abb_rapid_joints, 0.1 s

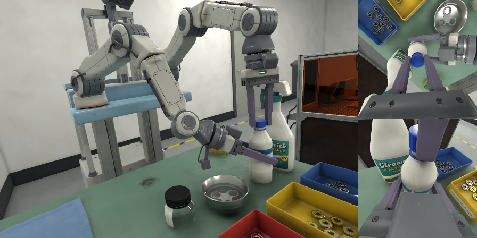R joints -16 66 85 119 44 -151, 854 137 71, 44 76 -47, 87 -50 0, 59. L joints -6 54 57 0 69 152, 849 122 172, 1 0 -100, -56 -83 -1, 30. Torso joints 741. Camera 1153 -321 321, -82 52 -23, 55 83 -11
T_ROB_R: MoveAbsJ [-16.2,65.9,85.3,118.6,44.1,-151.3], vmax, fine, tool0;
T_ROB_R: g_MoveTo 58.8;
T_ROB_L: MoveAbsJ [-6.4,53.9,57.0,-0.3,68.7,152.3], vmax, fine, tool0;
T_ROB_L: g_MoveTo 30.5;
Set_torso [740.6];

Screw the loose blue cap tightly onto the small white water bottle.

T_ROB_R: MoveAbsJ [-16.3,65.7,84.9,117.6,43.5,-149.8], vmax, fine, tool0;
T_ROB_R: g_MoveTo 49.0;
T_ROB_L: MoveAbsJ [-6.2,53.5,58.6,-0.1,67.8,152.0], vmax, fine, tool0;
T_ROB_L: g_MoveTo 0.0;
